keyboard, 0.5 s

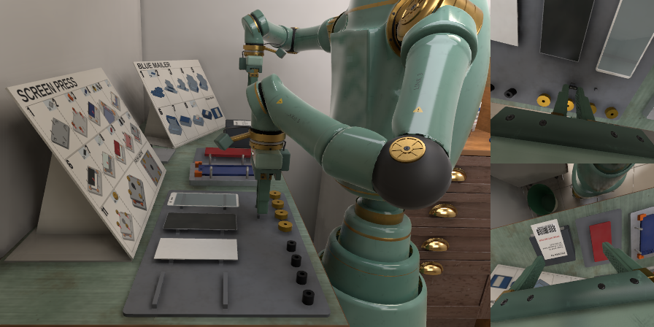R 28 151 1179, 0 100 0, 5 0 -100, 110. L 48 300 661, 0 100 0, -6 0 100, 15. Base. Camera 334, 2 31 95, 100 -5 0

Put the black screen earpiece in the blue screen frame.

L> a18 r42 w31 x1
